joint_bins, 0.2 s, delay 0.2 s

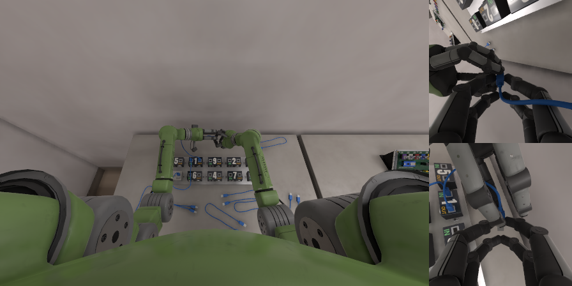R joints -8 -32 61 69 51 -78 38, 519 -23 151, 44 51 -74, 90 -31 32, 8, tips 19 -11 145, 18 13 145, -18 5 145, -18 -4 145. L joints 1 -10 34 74 84 -91 -87, 538 4 174, 32 -81 -50, 46 59 -66, 11, tips 19 13 147, 18 -15 147, -18 -8 147, -18 8 147. Torso joints 819. Base. Head 0 60. Camera 99 0 848, 49 0 -87, 0 -100 0

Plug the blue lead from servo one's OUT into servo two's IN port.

128 128 128 128 128 128 128 0 128 127 129 128 128 128 128 128 128 128 128 128 128 128 128 128 128 128 128 0 128 105 113 128 160 105 128 157 102 128 99 102 128 128 128 128 128 128
